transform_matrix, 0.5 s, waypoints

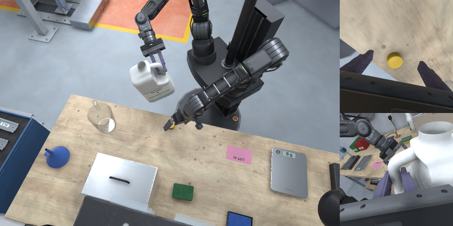R 440 -8 1142, 12 90 -43, 92 -26 -30, 24. L 488 208 962, 24 -21 -95, 96 -7 26, 110. Camera 751 589 1983, -24 -40 -89, -86 51 0
right matrix: 0.379 0.918 0.118 0.440 0.356 -0.263 0.897 -0.008 0.854 -0.298 -0.426 1.142; gripper: 0.024
left matrix: 0.124 0.962 0.241 0.488 0.974 -0.072 -0.213 0.208 -0.188 0.262 -0.947 0.962; gripper: 0.110

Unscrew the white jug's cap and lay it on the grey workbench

right matrix: 0.715 0.612 0.338 0.577 -0.019 -0.465 0.885 0.064 0.699 -0.639 -0.321 1.200; gripper: 0.000
left matrix: 0.316 0.846 0.430 0.463 0.915 -0.153 -0.373 0.215 -0.250 0.511 -0.822 0.980
